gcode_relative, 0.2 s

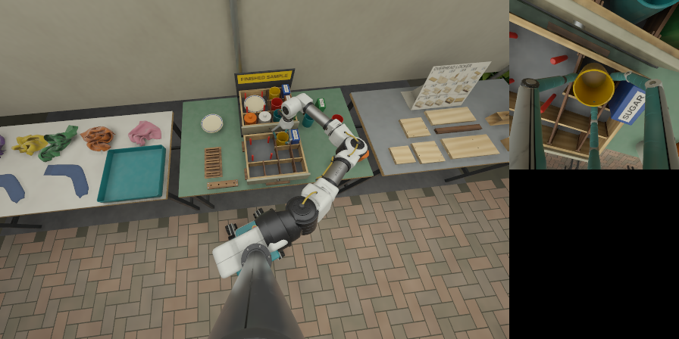R 511 -469 93, 0 0 -100, -44 -90 0, 72, tips 0 -42 199, 37 21 199, -37 22 199. Base. Camera 45 -36 1081, 32 -15 -93, -44 -90 0

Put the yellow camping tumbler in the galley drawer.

G91 G1 X-0.4 Y1.0 Z-0.7 A0.0 B0.0 C0.0 S73.4
M100 (thumb) 0.0 -20.4 3.1
M100 (index) 24.8 17.1 6.0
M100 (middle) -25.1 17.7 6.0
